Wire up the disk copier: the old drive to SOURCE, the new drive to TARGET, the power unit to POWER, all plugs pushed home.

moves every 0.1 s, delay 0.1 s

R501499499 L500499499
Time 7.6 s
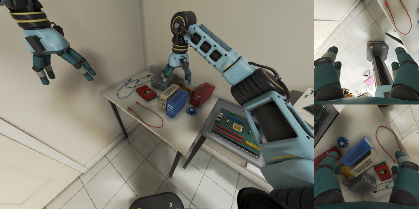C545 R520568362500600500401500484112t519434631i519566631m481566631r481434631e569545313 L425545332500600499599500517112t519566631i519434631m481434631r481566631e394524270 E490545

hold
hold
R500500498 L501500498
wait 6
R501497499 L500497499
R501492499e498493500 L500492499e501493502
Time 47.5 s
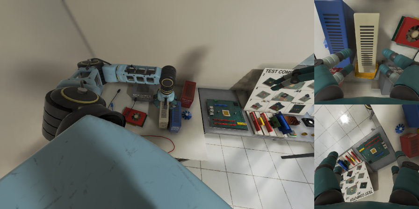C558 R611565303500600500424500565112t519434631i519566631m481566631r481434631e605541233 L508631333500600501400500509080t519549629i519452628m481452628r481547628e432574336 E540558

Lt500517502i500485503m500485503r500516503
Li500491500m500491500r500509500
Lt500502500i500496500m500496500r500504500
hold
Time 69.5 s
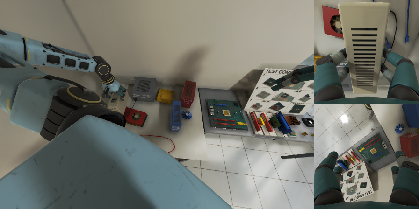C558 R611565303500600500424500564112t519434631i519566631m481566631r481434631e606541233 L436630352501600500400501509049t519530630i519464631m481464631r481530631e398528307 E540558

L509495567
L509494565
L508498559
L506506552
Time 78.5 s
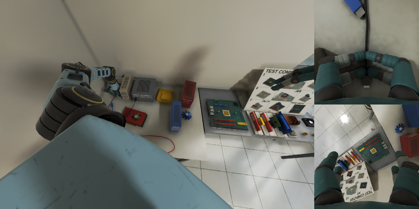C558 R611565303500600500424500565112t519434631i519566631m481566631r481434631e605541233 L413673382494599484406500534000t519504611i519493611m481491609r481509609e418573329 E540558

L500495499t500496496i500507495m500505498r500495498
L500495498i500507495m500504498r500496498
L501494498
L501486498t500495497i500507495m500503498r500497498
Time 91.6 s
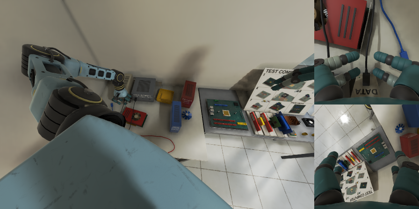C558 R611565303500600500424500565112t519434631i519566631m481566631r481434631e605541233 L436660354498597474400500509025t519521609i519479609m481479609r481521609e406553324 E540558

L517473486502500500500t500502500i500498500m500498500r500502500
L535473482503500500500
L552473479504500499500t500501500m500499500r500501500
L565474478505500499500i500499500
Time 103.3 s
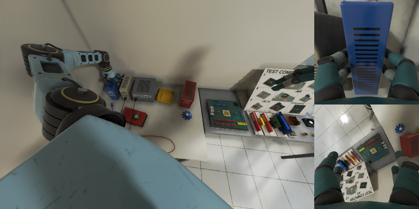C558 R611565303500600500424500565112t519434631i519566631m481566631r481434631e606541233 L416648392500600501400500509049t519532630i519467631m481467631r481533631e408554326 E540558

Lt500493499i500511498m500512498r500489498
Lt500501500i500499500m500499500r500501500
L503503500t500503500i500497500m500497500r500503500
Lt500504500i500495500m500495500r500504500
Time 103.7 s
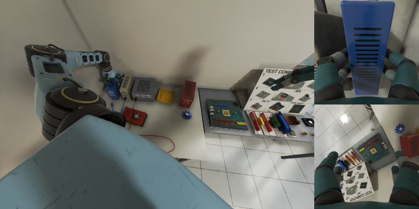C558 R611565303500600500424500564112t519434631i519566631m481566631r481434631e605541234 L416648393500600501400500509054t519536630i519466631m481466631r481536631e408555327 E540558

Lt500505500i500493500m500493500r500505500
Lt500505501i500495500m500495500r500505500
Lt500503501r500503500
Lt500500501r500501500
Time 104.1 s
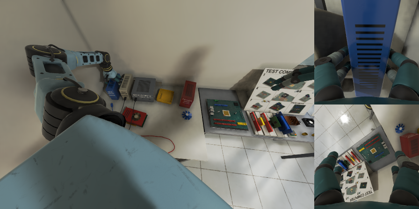C558 R611565303500600500424500565112t519434631i519566631m481566631r481434631e606541233 L416649392500600501400500509065t519541631i519460631m481460631r481541631e408555326 E540558

Lt500499500r500499500
hold
hold
hold
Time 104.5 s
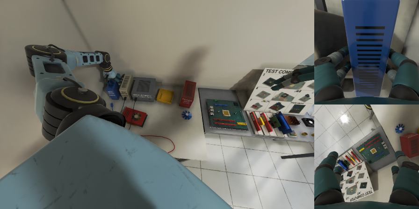C558 R611565303500600500424500565112t519434631i519566631m481566631r481434631e606541233 L416649392500600501400500509064t519540631i519460631m481460631r481540631e408555326 E540558

hold
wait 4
L501498498
hold
hold
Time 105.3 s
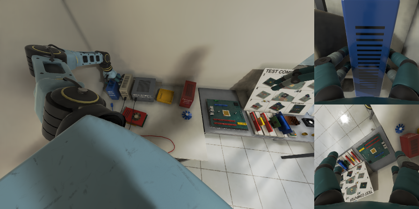C558 R611565303500600500424500565112t519434631i519566631m481566631r481434631e606541233 L416649392500600501400500509064t519540631i519460631m481460631r481540631e408555326 E540558

hold
hold
L499493499
L498485499
L498470498
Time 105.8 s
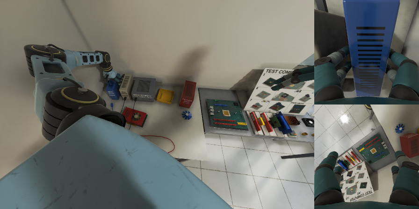C558 R611565303500600500424500565112t519434631i519566631m481566631r481434631e606541233 L416648392500600501400500509064t519540631i519460631m481460631r481540631e408555326 E540558

L499460493500499500500
L501461473498495500500
L502470451496491499500
L500482431494488499500e474466463
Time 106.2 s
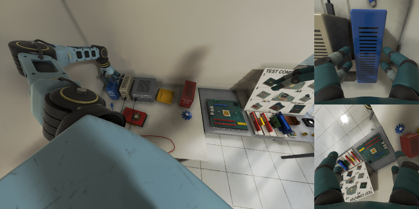C558 R611565303500600500424500565112t519434631i519566631m481566631r481434631e605541233 L416637389500600501400500507064t519540631i519460631m481460631r481540631e402546320 E540558

L498492421493486499500e477465460
L499501419493484499500
L499509422492484499500
L500522433492484499500
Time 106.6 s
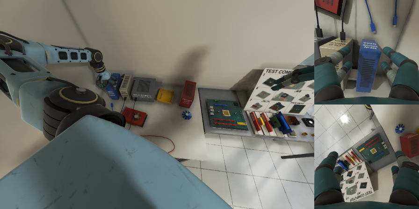C558 R611565303500600500424500565112t519434631i519566631m481566631r481434631e606541234 L416635366500600495400500492064t519540631i519460631m481460631r481540631e396535308 E540558

L499534444492485498500
L499544456493486498500
L500547464494488498500
L500543471495490499500
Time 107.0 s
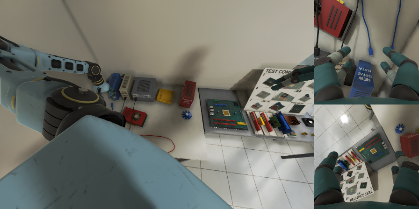C558 R611565303500600500424500564112t519434631i519566631m481566631r481434631e605541234 L416643351503599489402500478064t519540631i519460631m481460631r481540631e395534307 E540558

L500535477497492499500
L500523484
L500512491499497500500
hold
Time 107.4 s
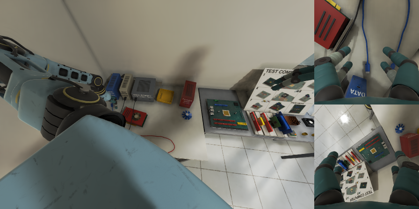C558 R611565303500600500424500565112t519434631i519566631m481566631r481434631e606541233 L416656343505599485405500468064t519540631i519460631m481460631r481540631e397539311 E540558

hold
hold
hold
hold
hold
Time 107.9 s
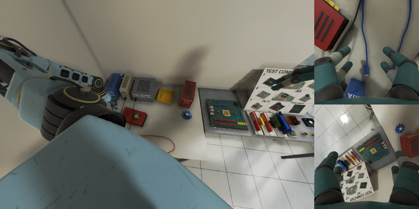C558 R611565303500600500424500565112t519434631i519566631m481566631r481434631e605541233 L416657342505599484405500468064t519540631i519460631m481460631r481540631e397539312 E540558

Lt500504501i500496501m500496501r500504501
Lt500512502i500488502m500488502r500512502
Lt500517501i500480501m500480501r500520501
Lt500520499i500479499m500479499r500521499
Lt500514498
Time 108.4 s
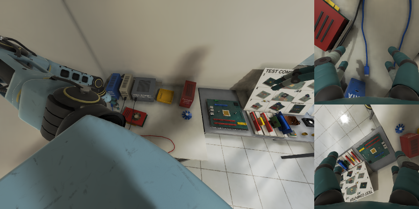C558 R611565303500600500424500565112t519434631i519566631m481566631r481434631e605541234 L416657342505599484405500468100t519558633i519442633m481442632r481558633e397539312 E540558

hold
hold
hold
L499504501t500495500i500504500m500505500r500495500
L499510503t500489500i500510500m500511500r500489500
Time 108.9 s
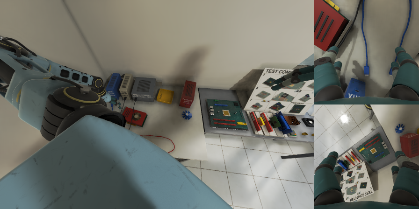C558 R611565303500600500424500565112t519434631i519566631m481566631r481434631e605541234 L416657342505599484405500468112t519566631i519435631m481435631r481565631e397539312 E540558

L499515506t500488500i500511500m500512500r500488500
L498518507t500489500i500511500m500511500r500489500
L498520507t500489500i500510500m500511500r500489500
L497521506t500489494i500510498m500511495r500489496
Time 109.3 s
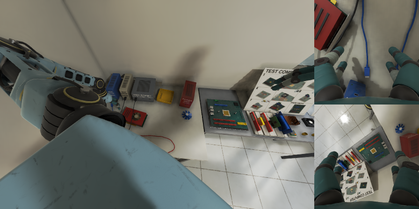C558 R611565303500600500424500565112t519434631i519566631m481566631r481434631e605541233 L415662345506599484405500468084t519549631i519449632m481450631r481550632e399543315 E540558

L497521506501499500500t500489489i500510494m500511490r500489491
L497520506t500484483i500512487m500517483r500485484
L498519506t500486486i500516483m500515485r500485484
L498516505t500490489i500514485m500512488r500488487
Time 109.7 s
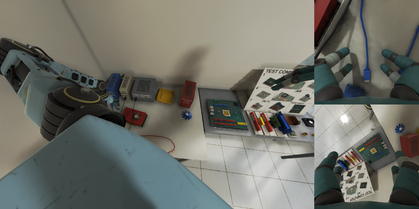C558 R611565303500600500424500565112t519434631i519566631m481566631r481434631e605541233 L415669347506599484406500467050t518530615i519464621m481468617r481533618e401548319 E540558

L498515505t500492494i500510489m500508492r500492491
L498513504t500491497i500509493m500508495r500492495
L499509502t500491499i500508497m500509498r500491498
L500505500i500509498m500503499r500496499
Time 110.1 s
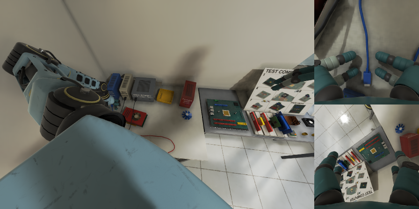C558 R611565303500600500424500565112t519434631i519566631m481566631r481434631e605541234 L414673349506599485406500467026t519519609i519477610m481479609r481522609e403552321 E540558

Li500506499m500505500r500495500
Lt500495500i500505500m500504501r500496501
Lt500495500i500505500m500504501
Lt500495500i500505500m500504501r500496501
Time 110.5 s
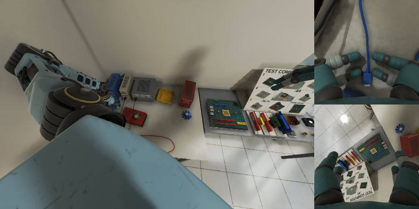C558 R611565303500600500424500565112t519434631i519566631m481566631r481434631e605541234 L414673349505599485406500467015t519514609i519483609m481483608r481517608e403552322 E540558

Lt500495500i500505500m500503502r500497502
Lt500495500i500505500m500503502r500497502
Lt500495500i500505500m500499502r500502502
Lt500495500i500505500m500498501
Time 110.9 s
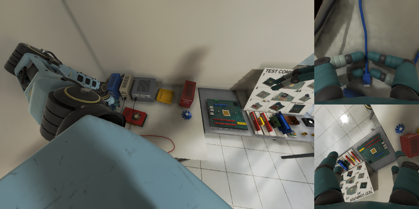C558 R611565303500600500424500565112t519434631i519566631m481566631r481434631e605541234 L414673349505599486406500467001t519507609i519490609m481487608r481514608e403552322 E540558

Li500505500
Lt500500499i500501500m500499502r500501502
Lt500497497i500505496m500505499r500496499
Lt500493493i500511490m500511494r500490494
L500500499t500489490i500516485m500516489r500484489
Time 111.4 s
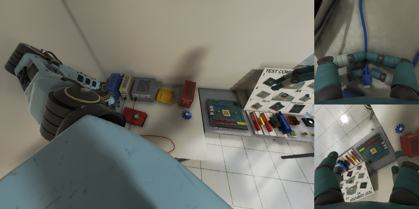C558 R611565303500600500424500565112t519434631i519566631m481566631r481434631e605541234 L414673349505599485406500467000t519505608i519493609m481489606r481512606e403552322 E540558

L500498499t500489491i500516485m500513490
L500496499t500491493i500514488m500508495r500491495
L500496498t500493495i500512491m500506497r500494497
Lt500494497i500509494m500503499r500497499
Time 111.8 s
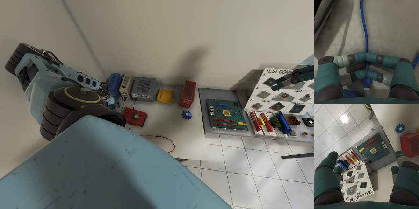C558 R611565303500600500424500565112t519434631i519566631m481566631r481434631e605541233 L414673349506599485406500467000t519504607i519494608m481494605r481507605e403552321 E540558

L499497498t500496498i500507496m500501500r500499500
L499497499t500497499i500504498m500498501r500502501
L499491499i500505497m500499501r500501501
L499482499t500496498
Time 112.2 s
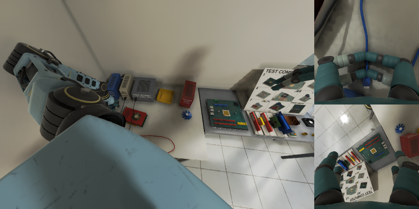C558 R611565303500600500424500565112t519434631i519566631m481566631r481434631e605541233 L414673349506599485406500467000t519504609i519493609m481493606r481508606e402551321 E540558

L499473498i500507496m500501500r500499500
L500467498t500495497i500507495m500502499r500498499
L501470498i500508495
L501480499t500495496i500509494m500503498r500497498
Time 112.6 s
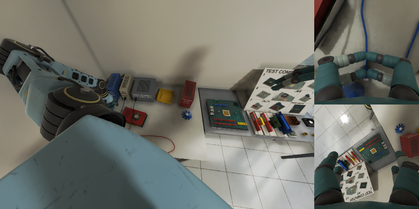C558 R611565303500600500424500565112t519434631i519566631m481566631r481434631e606541233 L414665349505599485406500467000t519504609i519493609m481493606r481507606e399545317 E540558

Li500510493m500503498r500497498
Lm500503498r500496498
Lt500494495i500510492m500504497
Li500511492r500496497
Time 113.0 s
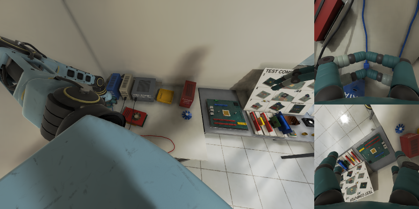C558 R611565303500600500424500565112t519434631i519566631m481566631r481434631e605541234 L414661349506599485406500467000t519504609i519493609m481494606r481506606e399544316 E540558

Li500512492m500505497r500496497
L501501495t500495495i500510492m500503497r500497497
L503504491t500502498i500502496m500498500r500502500
L504507486t500510500i500492499m500490503r500509503
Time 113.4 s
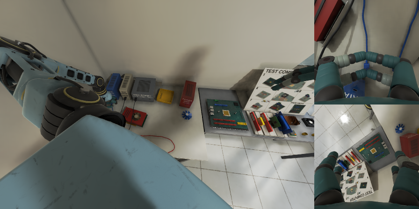C558 R611565303500600500424500565112t519434631i519566631m481566631r481434631e605541233 L414662348506599485406500467000t519505608i519494609m481494605r481507605e399544316 E540558

L505508483t500517501i500482501m500481504r500518504
L504507484t500515501
L503505489t500511501i500488501
hold
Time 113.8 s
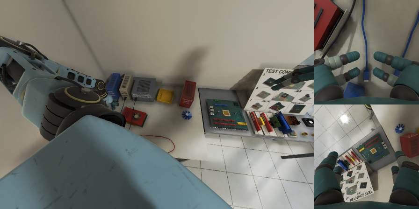C558 R611565303500600500424500565112t519434631i519566631m481566631r481434631e605541233 L415664344506599485406500467028t519522609i519477610m481477609r481523609e399544316 E540558

hold
hold
hold
L499506506t500496500i500504500m500504500r500496500
L497512513t500497498i500504498m500505498r500495498
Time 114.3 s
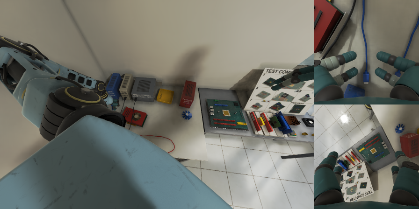C558 R611565303500600500424500565112t519434631i519566631m481566631r481434631e605541234 L415665344506599485406500467032t519524610i519476610m481476609r481524609e399544316 E540558

L496517517500499500500t500495500i500504500m500504500r500496500
L496518516t500495500i500505500m500505500r500495500
L496518511i500505500
L497516506t500497498i500506497m500506497r500494497
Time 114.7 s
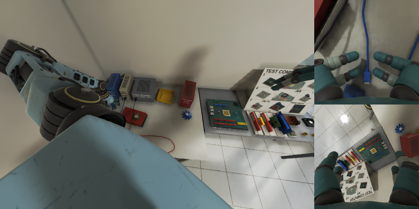C558 R611565303500600500424500565112t519434631i519566631m481566631r481434631e605541233 L414670349506599484406500466020t519518609i519481609m481482609r481518609e402550320 E540558

Lt500499500i500501500m500501500r500499500
L498505501i500500501m500500501
hold
hold
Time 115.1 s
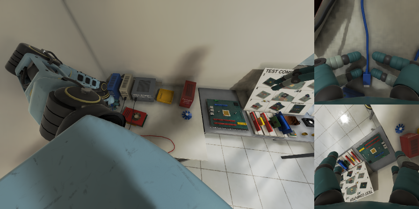C558 R611565303500600500424500565112t519434631i519566631m481566631r481434631e605541234 L413673350506599485406500466017t519517609i519483609m481484608r481516608e403552322 E540558

Lr500501502
Lt500495500i500505500m500504502r500497502
Lm500504501r500496501
L500501499t500495500i500505500m500504501r500496501
Lt500495500i500505500m500504501r500496501
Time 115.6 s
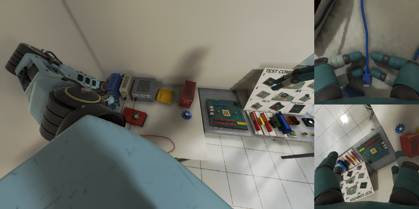C558 R611565303500600500424500565112t519434631i519566631m481566631r481434631e605541234 L413673350506599485406500466009t519512609i519487609m481487608r481513608e403552322 E540558

Lt500495500i500505500m500504501r500496501
Lt500495500i500505500m500504501r500496501
Lt500495500i500505500m500504501r500496501
Lt500499500i500501500m500500501r500500501
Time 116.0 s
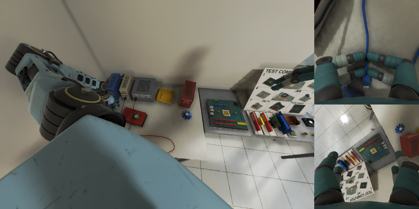C558 R611565303500600500424500565112t519434631i519566631m481566631r481434631e605541234 L413673350506599485406500466000t519506609i519492610m481491608r481509608e403552322 E540558

Lt500497498i500505497m500504498r500496498
L500500498i500505496
L500499498m500504498
L500498498
hold
L501497499
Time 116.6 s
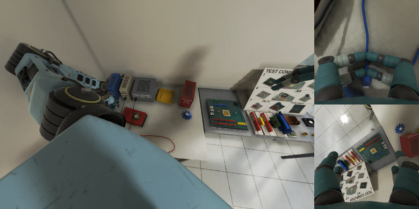C558 R611565303500600500424500565112t519434631i519566631m481566631r481434631e605541233 L413673350506599485406500466000t519505609i519493609m481492608r481508608e403552321 E540558

L501497499
L501496499
L500494499
L499486499
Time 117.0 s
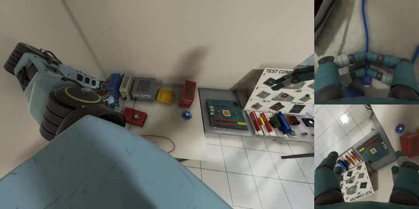C558 R611565303500600500424500565112t519434631i519566631m481566631r481434631e605541233 L414672350506599484406500466000t519505609i519493609m481492608r481508608e403551321 E540558

L498477500
L499470499t500497498i500505497m500503498r500497498
L500468499i500506496m500504498r500496498
L501476499t500496497m500504497r500495497
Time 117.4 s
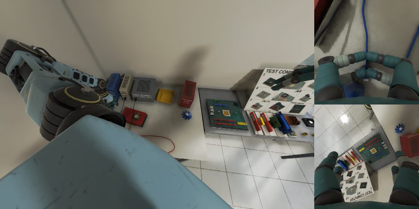C558 R611565303500600500424500565112t519434631i519566631m481566631r481434631e606541233 L413666350506599485406500466000t519505609i519494609m481494608r481506608e400546317 E540558

L500486499i500507495m500505497
Lt500495497r500495497
Li500508494m500506496r500494496
Lt500495496m500506495
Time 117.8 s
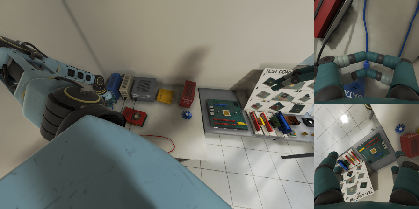C558 R611565303500600500424500565112t519434631i519566631m481566631r481434631e605541234 L413661350506599485406500466000t519505609i519494609m481494608r481506608e399544316 E540558

L500499498t500494496i500509493m500507495r500493495
L500501498
L501510498t500498497i500505495m500504497r500497497
L502521498t500503499i500500498m500498500r500502500
